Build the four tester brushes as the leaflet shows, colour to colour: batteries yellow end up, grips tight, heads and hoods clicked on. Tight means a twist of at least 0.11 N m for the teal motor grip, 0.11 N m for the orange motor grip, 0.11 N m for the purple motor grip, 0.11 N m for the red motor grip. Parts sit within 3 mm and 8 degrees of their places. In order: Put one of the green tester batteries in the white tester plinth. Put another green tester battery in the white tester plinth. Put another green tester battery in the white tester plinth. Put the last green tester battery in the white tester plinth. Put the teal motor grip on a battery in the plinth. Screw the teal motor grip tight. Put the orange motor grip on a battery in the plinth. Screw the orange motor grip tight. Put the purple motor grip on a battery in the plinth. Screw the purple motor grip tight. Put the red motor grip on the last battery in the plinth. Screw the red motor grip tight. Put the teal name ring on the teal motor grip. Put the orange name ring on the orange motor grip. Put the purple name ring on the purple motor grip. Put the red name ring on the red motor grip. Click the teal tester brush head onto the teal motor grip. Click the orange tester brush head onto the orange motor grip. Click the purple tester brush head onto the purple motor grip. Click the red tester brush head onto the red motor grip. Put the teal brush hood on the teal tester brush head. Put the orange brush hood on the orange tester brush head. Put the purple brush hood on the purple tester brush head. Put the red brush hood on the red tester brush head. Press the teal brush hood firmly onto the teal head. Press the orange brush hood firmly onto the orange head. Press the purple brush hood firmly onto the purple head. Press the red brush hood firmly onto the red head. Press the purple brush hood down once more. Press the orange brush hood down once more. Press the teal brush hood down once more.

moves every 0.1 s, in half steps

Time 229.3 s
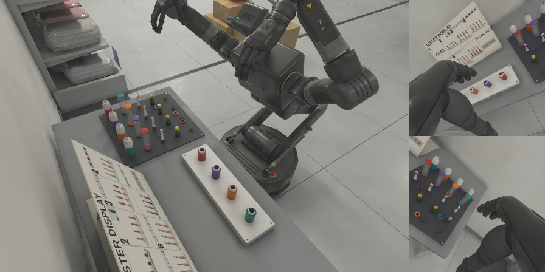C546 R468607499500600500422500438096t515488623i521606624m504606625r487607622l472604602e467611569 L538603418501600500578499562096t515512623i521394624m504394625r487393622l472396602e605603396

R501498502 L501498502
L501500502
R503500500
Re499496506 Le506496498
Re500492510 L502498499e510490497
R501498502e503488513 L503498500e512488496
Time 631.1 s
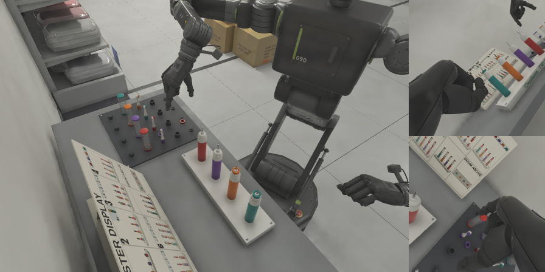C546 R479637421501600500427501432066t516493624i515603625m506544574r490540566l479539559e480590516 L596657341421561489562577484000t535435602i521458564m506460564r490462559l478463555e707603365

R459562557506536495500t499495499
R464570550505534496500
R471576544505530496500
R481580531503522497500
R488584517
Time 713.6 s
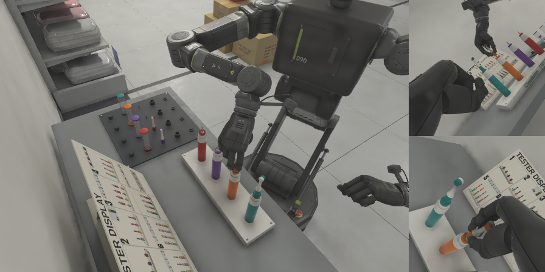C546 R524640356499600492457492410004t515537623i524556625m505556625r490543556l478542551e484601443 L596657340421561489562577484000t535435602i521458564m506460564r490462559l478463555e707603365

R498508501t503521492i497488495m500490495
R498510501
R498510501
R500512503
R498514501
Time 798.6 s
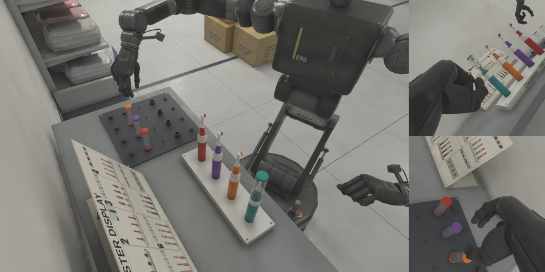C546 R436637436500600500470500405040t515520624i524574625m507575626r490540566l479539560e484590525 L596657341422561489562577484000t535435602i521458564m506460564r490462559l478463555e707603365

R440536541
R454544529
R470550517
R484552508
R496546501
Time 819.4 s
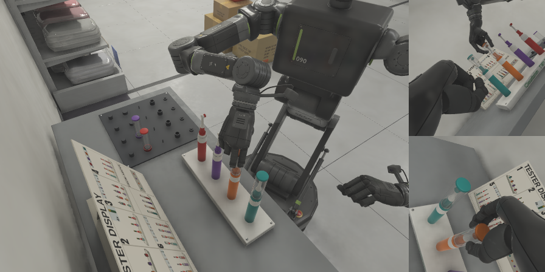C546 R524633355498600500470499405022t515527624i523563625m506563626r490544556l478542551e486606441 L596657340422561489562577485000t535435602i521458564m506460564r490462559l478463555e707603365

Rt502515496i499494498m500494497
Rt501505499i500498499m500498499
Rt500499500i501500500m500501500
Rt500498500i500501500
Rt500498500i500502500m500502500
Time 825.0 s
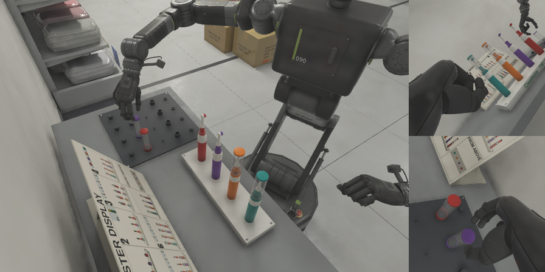C546 R438656425500600500470500405040t515519624i524574625m507574625r490540566l479539559e481599517 L596657340422561489562577484000t535435602i521458564m506460564r490462559l478463555e707603365

R502498496
hold
hold
hold
R500504500
R499510498
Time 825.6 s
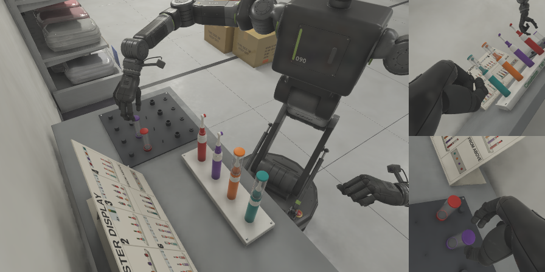C546 R438656425500600500470500405040t515519624i524574625m507574625r490540566l479539559e481600517 L596657340422561489562577484000t535435602i521458564m506460564r490462559l478463555e707603365

R499516498
R500520500e497498497
R500526500
R498528501
R503530500
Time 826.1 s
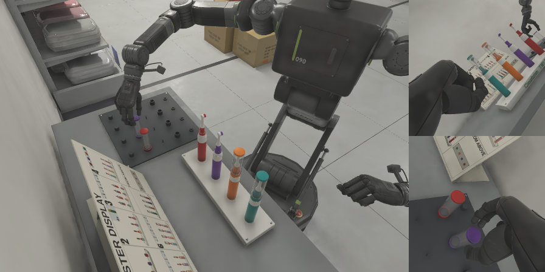C546 R438662425500600500470500405040t515519624i524574625m507574625r490540566l479539559e480600516 L596657340422561489562577484000t535435602i521458564m506460564r490462559l478463555e707603365

R502526499
R499522498
R499518498
R500512500
R500508500
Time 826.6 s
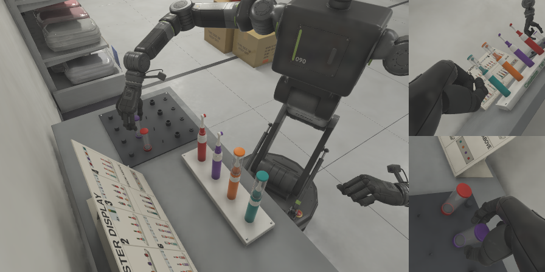C546 R438668425500600500470500405040t515519624i524574625m507574625r490540566l479539559e480602515 L596657340422561489562577484000t535435602i521458564m506460564r490462559l478463555e707603365

R500504500
hold
hold
Rt500503500i500497500m500497500
Rt500505500i500495500m500495500
Rt500505500i500495500
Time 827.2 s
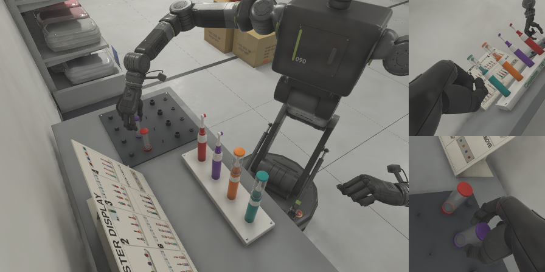C546 R438668425500600500470500405033t515523624i524570625m507570625r490540566l479539559e480602515 L596657340422561489562577484000t535435602i521458564m506460564r490462559l478463555e707603365

Rt500505500i500495500m500495500
Rt500504500i500495500m500495500
Rt500504500i500495500m500495500
Rt500499500i500494500m500495500
Rt500504499i499498499m500499499
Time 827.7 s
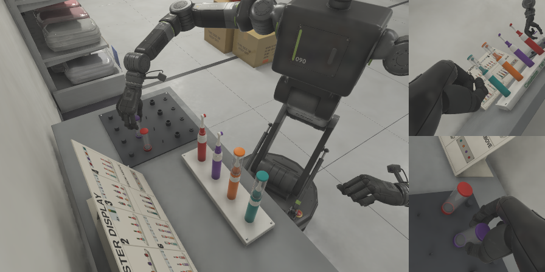C546 R438668425500600500470500405025t515524625i524564626m507564626r490540566l479539559e480602515 L596657340422561489562577484000t535435602i521458564m506460564r490462559l478463555e707603365

Rt501512497i499497498m500497498r500500498l500500499
Rt502519495i499495498m499495498r500500497l501500497
Rt502518495i499492498m499493498r500500497
Ri499491498m500492497r500500497l501501497
Rr500500497
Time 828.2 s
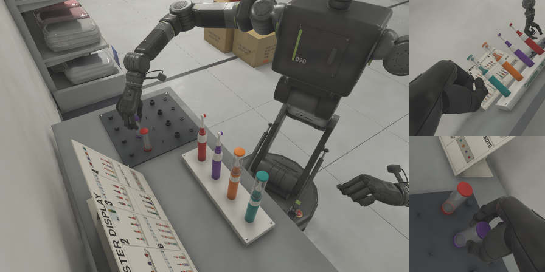C546 R438668425500600500470500405022t515528624i524565625m506565625r490540562l479540556e480602515 L596657340422561489562577484000t535435602i521458564m506460564r490462559l478463555e707603365

Rr500500497l500500498
Rt501516496r500500497l500500498
hold
R502496499r500501497l500501498
R502492499
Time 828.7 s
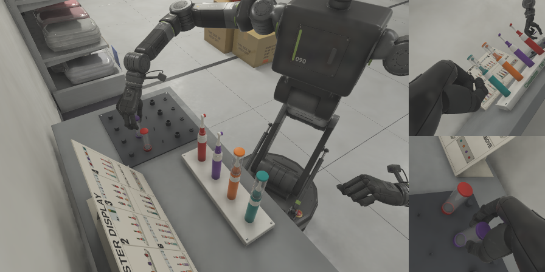C546 R438668425500600500470500405022t515528624i524565625m507565625r490541558l479541552e480602515 L596657340422561489562577484000t535435602i521458564m506460564r490462559l478463555e707603365

R500488500
R500486500r500501499l500501499
R500484500
R502484499
R502484499r499501499
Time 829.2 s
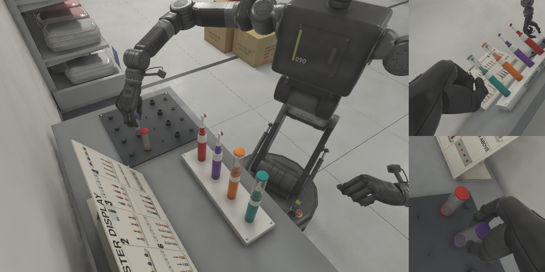C546 R438665425500600500470500405022t515528624i524565625m507565625r490542556l478542551e480601515 L596657340422561489562577484000t535435602i521458564m506460564r490462559l478463555e707603365

R500484500
R498484501
R500486500
hold
hold
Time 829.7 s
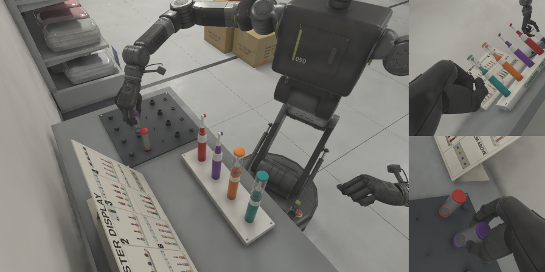C546 R438662425500600500470500405022t515528624i524565625m507565625r490543556l478542551e480601516 L596657340422561489562577484000t535435602i521458564m506460564r490462559l478463555e707603365

hold
R499490498
R499478498
R500466500
R503458500
R503448500
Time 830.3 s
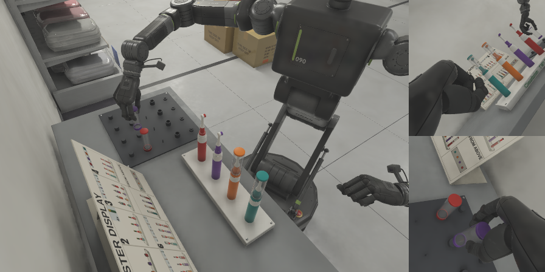C546 R438656425500600500470500405022t515528624i524565625m507565625r490543556l478542551e481599517 L596657340422561489562577484000t535435602i521458564m506460564r490462559l478463555e707603365

R501440502
R500430500
R506424498
R520416489
R537412482
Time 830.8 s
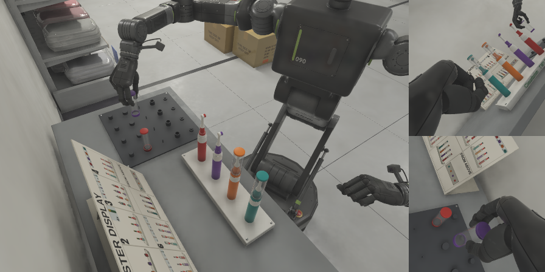C546 R440637424500600500470500405022t515528624i524565625m507565625r490543556l478542551e481596517 L596657340422561489562577484000t535435602i521458564m506460564r490462559l478463555e707603365

R557418474
R570424472498500501500
R577430468
R580430466e489490478
R579434467499500498500e486492467
